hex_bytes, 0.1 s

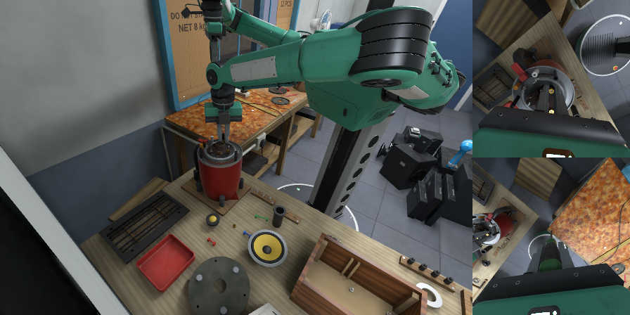R -78 201 876, 0 100 0, -22 0 97, 29. L -29 384 601, 0 100 0, 99 -1 13, 10. Base. Camera 602, 2 61 79, 100 -4 0

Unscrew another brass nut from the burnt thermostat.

7FB8017FE800800800FFF7FE80B7D88077F59E5C78800800800
